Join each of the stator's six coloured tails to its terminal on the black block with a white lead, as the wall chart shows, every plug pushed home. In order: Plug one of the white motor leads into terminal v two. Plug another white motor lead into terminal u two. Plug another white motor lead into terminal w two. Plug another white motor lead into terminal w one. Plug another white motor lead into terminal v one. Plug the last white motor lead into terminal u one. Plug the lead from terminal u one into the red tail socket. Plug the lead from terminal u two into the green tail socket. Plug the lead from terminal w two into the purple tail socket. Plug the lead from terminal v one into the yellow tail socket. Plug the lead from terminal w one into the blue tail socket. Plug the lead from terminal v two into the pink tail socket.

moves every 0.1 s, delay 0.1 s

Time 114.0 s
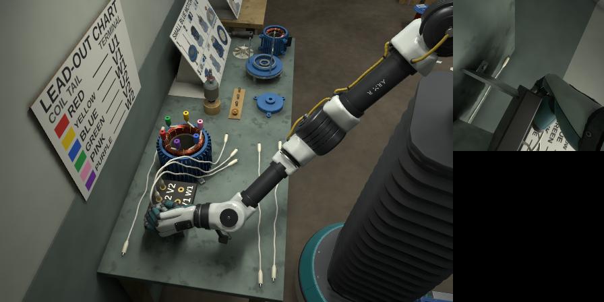C550 R445699369428518567432498427000t515535606i519554609m507545563r490543556l478542551e553656399

R502494500
Rt504518489i504482487m500500499
Rt503517489
Rt503520487i504481485
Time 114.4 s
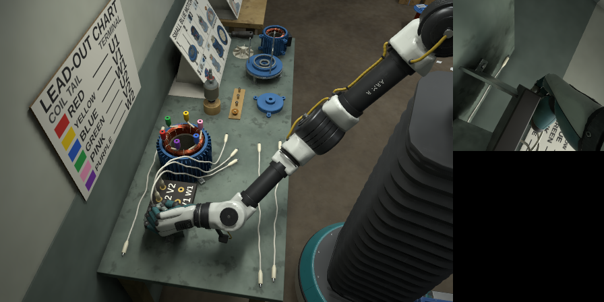C550 R445699369428517567432499427000t517535606i519554609m507545562r490543556l478542551e554657400

Rt503522485i505479483
Rt502519488i504481486
R501496499t502517490i504483488
R501497499t501515491i503484489
Rt501514492i503485490
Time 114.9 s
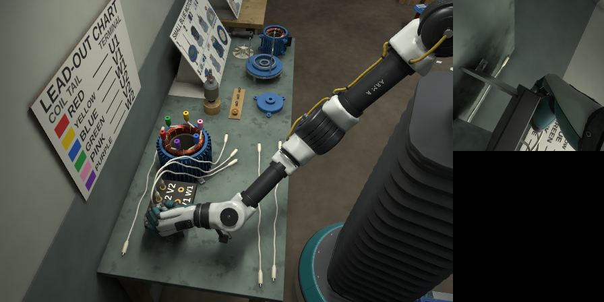C550 R445699369428517567432499427000t516535606i519554609m507545562r490543556l478542551e554657400

R501498500t501507496i502492495
R501498500t501500500i500499500
Rt500498500i499502500
Rt500495501i499504500
